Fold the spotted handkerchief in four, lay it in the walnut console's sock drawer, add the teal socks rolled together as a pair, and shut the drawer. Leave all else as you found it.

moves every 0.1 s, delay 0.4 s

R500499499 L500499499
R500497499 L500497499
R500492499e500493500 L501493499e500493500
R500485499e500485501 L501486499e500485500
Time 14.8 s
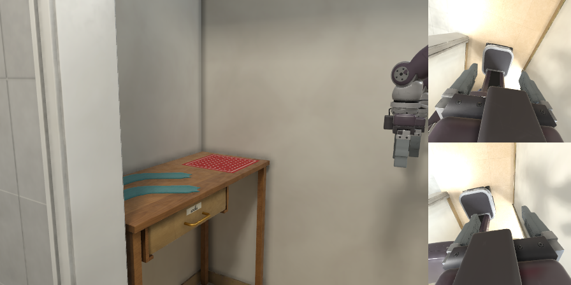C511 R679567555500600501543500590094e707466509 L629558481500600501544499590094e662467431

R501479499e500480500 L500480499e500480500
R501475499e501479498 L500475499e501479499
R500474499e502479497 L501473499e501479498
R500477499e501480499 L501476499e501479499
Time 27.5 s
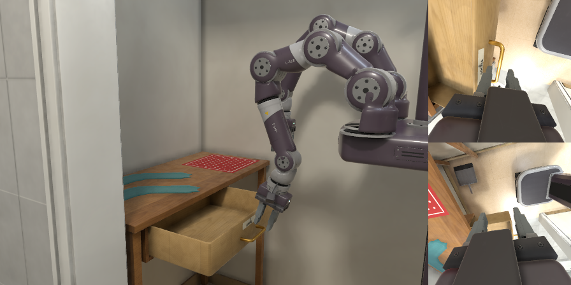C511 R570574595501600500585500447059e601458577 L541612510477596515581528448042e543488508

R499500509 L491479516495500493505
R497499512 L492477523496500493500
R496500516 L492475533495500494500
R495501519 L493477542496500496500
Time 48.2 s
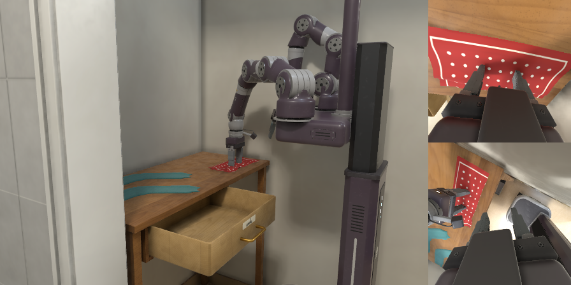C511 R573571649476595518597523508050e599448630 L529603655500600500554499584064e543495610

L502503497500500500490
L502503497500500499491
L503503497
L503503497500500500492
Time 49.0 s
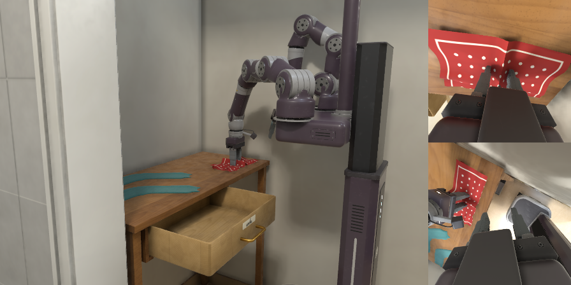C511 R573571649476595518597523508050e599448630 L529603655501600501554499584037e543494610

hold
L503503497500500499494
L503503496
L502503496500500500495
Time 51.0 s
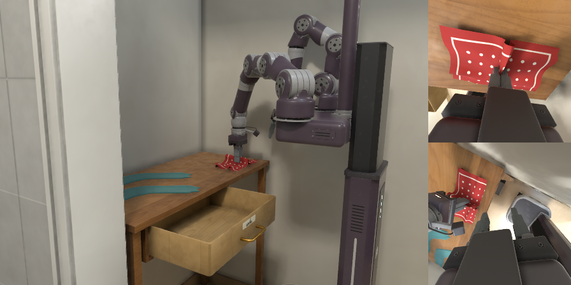C511 R573571649476595518597523508050e599448630 L532600653501600501554499584006e545489609

L500471496504500497500
L499462494506501496500
L498458490507501495500
L496460484508501494500
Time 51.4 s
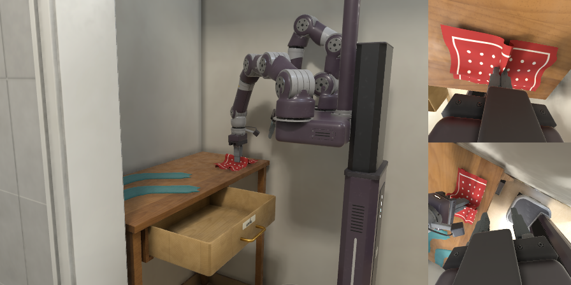C511 R573571650476595518597523508050e599448630 L532598653501600501554498584006e544488608

L494468474510501493500
L491476464512500492500
L489483456512500492500
L490489450510500492500
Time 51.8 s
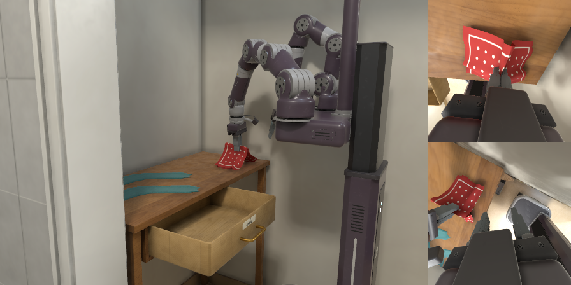C511 R573571649476595518597523508050e599448630 L531581650508599512554486583006e542469599

L493494448507500494500
L495497446505500496500
L497500445503500497500
L499501445502500498500
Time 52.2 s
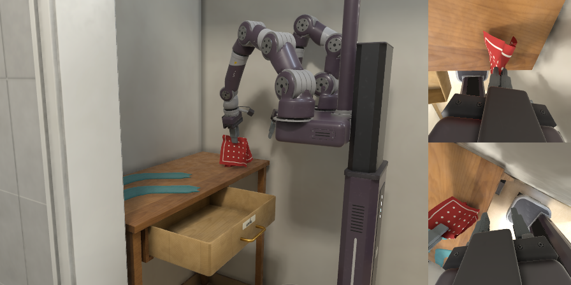C511 R573571649476595518597523508050e599448630 L527572636517595527552468579006e537460586

L499501445501500499500
L499501445501500498500
L498501445501500498500
L498502446501501498500
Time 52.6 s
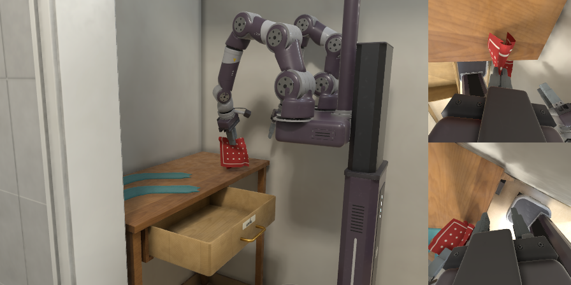C511 R573571649476595518597523508050e599448630 L524570610524590537549456576006e531456566

L499506447501501498500
L499510449501500498500
L499518452501500499500
L499526455501500498500
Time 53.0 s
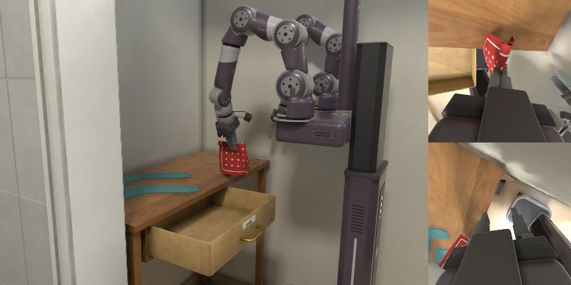C511 R573571649476595518597523508050e599448630 L522571589525588540547453575006e529455555

L499532458502500498500
L499535459502501498500
L498537461502501498500
L494538464502500499500
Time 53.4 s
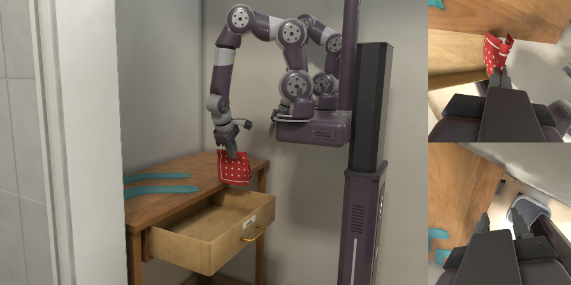C511 R573570649476595518597523508050e599448630 L521577564527586544546449572006e520462536

L490538468502500499500
L487538471502500498500
L485535472501500498500
L484531473501500499500
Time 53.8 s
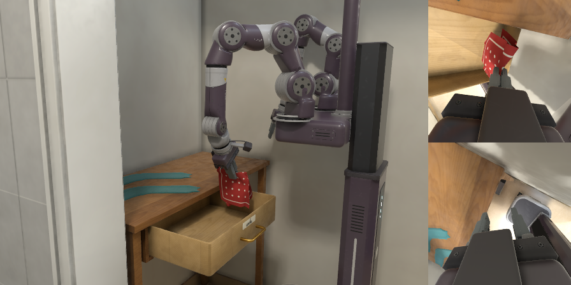C511 R573570649476595518597523508050e599448630 L520592547531582548544443569006e511479519

L485527474
L486524475
L485522475
L485522475
